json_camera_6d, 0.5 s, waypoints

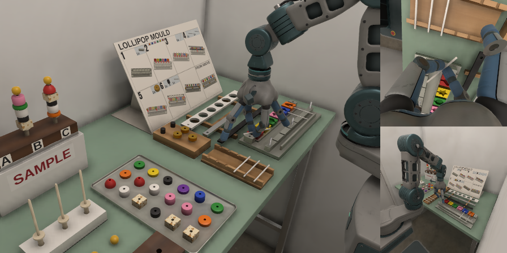R 187 11 974, 1 89 45, -37 -42 83, 0, tips 0 -9 157, 97 0 156, 0 9 158, -109 0 150. Base. Camera 1434, 4 -85 -52
{"arm": {"position": [0.187, 0.011, 0.974], "rotation": [-0.931, 0.173, -0.322, -0.365, -0.420, 0.831], "gripper": 0.000, "thumb": [0.000, -0.009, 0.157], "index": [0.097, 0.000, 0.156], "middle": [0.000, 0.009, 0.158], "ring": [-0.109, 0.000, 0.150]}, "base": [0.000, 0.000, 0.000]}

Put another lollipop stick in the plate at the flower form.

{"arm": {"position": [0.254, -0.026, 1.038], "rotation": [-0.979, -0.138, 0.151, 0.199, -0.477, 0.856], "gripper": 0.000, "thumb": [0.000, -0.003, 0.154], "index": [0.097, 0.000, 0.155], "middle": [0.000, -0.002, 0.152], "ring": [-0.109, 0.000, 0.150]}, "base": [0.000, 0.000, 0.000]}
